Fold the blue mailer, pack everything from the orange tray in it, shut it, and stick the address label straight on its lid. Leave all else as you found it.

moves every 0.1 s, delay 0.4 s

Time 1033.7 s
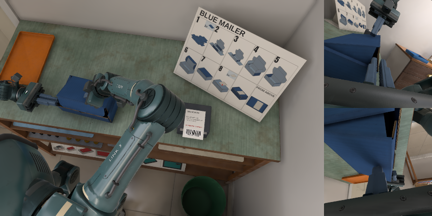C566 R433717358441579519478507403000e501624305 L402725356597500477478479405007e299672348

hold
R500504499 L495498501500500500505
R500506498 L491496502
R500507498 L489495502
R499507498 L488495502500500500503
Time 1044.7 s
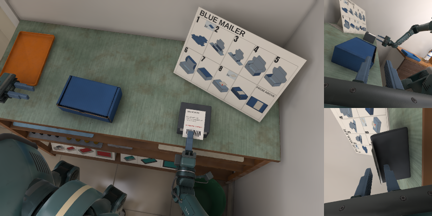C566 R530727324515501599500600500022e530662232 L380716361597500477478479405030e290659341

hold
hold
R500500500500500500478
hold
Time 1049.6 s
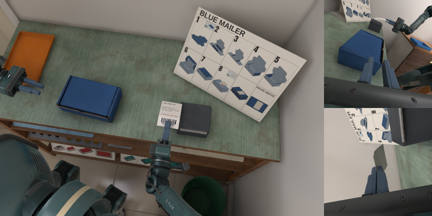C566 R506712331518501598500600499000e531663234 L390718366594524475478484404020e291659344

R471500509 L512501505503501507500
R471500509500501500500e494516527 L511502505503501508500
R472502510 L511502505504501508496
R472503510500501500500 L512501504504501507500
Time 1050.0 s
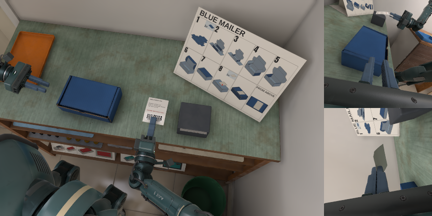C566 R493712335519501598500600499000e530670244 L395718368590536475478487403017e293659346

R471503509 L512501504503501507496
R471501509 L511501504503501507500
R472501509500501500500e486518526 L511501505504501507500
R473501510 L511502505504501507500
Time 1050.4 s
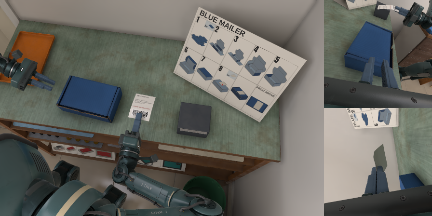C566 R480713339520501598500600499000e526678255 L400719370585547476478490403013e297659350

R474501509 L510501505504500507500
R484501505 L506501503
L502500500501500501503
R500500500500500500500
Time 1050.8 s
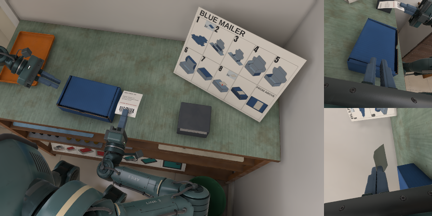C566 R468714343522501598500600499000e520686266 L405719372579557477477492403011e301659354

L500500500500500500496
hold
hold
hold
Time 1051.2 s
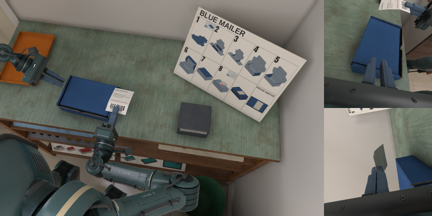C566 R462714345522501598500600499000e517689269 L407719373576561479477494403014e302659355

R488501505 L505501501501501503500
R476502509500501500500e481514521 L510501504503501506500
R471502511 L512501505503501507503
R470502511500501500500 L511501506503501507497
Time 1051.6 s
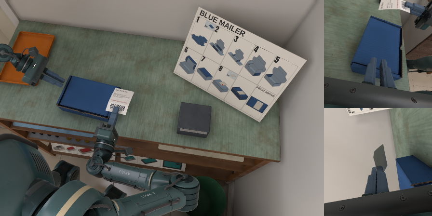C566 R462714345522501598500600499000e517689269 L407719373576561479478494403010e302659355

R471502511 L511501505504501508500
R472503510500501500500e475512518 L512501505504501508493
R472504510 L512502505504501507500
R473506511 L511501505504501507500
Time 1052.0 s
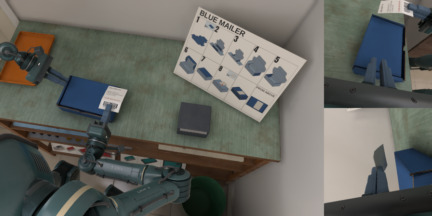C566 R453715349523501597500600499000e508696278 L411720375570568480476495403011e308658360

R476510510 L510501505503501507500e518492511
R481512508500501500500 L510501505503501507500
R489508504 L507501503
hold
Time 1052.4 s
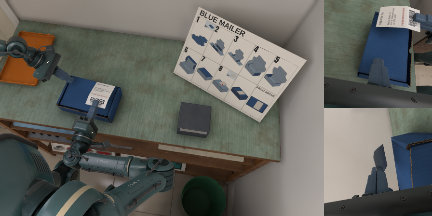C566 R440716353524500597500600500000e497701285 L416721377562577483475498403000e315656365

R500501500
hold
hold
R500501501
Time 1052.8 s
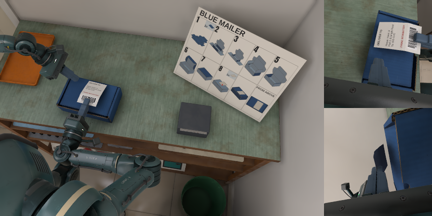C566 R433720356526500597500600500000e491704286 L420721379555582485474500403000e320654368

R500502501
R500503501
R499503501
R499503501
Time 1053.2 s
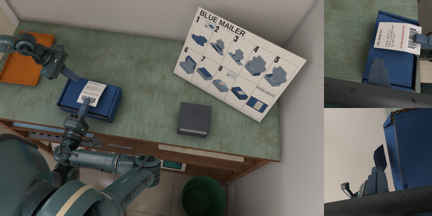C566 R433720356525500597500600500000e491704286 L420721379555582485474500403000e320654368

R500503501
R500504500498500501500
R500504499496500501500
R500504498495500501500
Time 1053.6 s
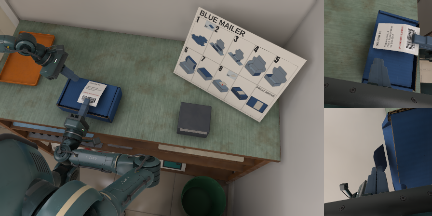C566 R433721357525500597500600500000e490704286 L420721379555582485474500403000e320654368

R500504498496500501500
R500503499496500501500e502498502
R500503500495500501500
R500503500495500502500
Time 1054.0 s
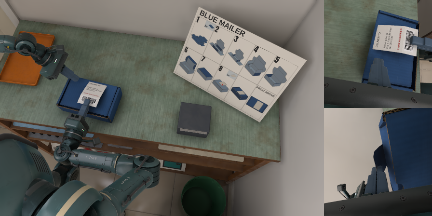C566 R433723357525504597499600496000e490705286 L420721379555582485474500403000e320654368

R500503499495500502500
R500502499495500501500
R500502500495500501500
R500503500495500501500
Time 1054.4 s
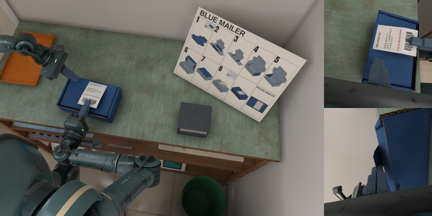C566 R433724356525512596497599489000e491704286 L420721379555582485474500403000e320654368

R500503499495500501500
hold
hold
hold
